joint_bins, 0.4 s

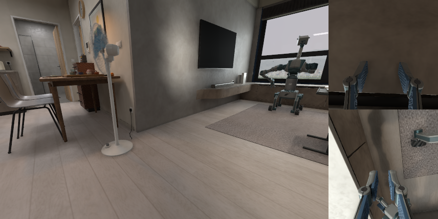R joints 108 1 -81 96 77 -100 13, 480 110 592, 0 0 -100, -99 17 0, 19. L joints 69 71 -80 108 10 -38 79, 565 384 386, 65 0 -76, 0 100 0, 53. Torso joints 21. Base. Camera -3541 -451 788, 62 74 -26, 76 -65 -2

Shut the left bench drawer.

128 128 128 128 128 128 128 49 112 157 132 168 109 118 148 186 128 128 128 128
